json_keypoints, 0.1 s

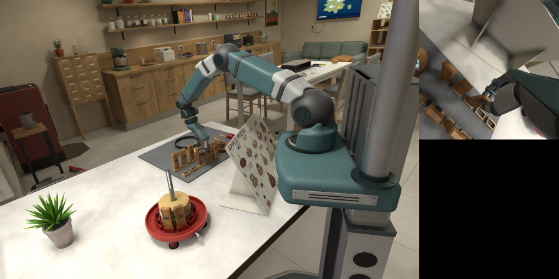R 516 -303 110, 24 -5 -97, -88 42 -24, 8, tips 15 36 124, 24 59 125, 7 59 125. Base. Camera 153 719 656, 26 -87 -42, -96 -25 -9
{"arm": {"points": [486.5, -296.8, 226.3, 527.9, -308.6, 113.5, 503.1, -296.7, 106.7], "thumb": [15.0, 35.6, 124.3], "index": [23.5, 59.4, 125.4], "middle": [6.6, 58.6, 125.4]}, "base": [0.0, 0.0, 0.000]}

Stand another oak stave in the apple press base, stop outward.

{"arm": {"points": [485.4, -295.0, 239.3, 523.2, -305.0, 125.4, 505.7, -296.6, 120.6], "thumb": [16.0, 43.7, 122.3], "index": [23.5, 55.4, 124.4], "middle": [6.3, 54.2, 123.3]}}
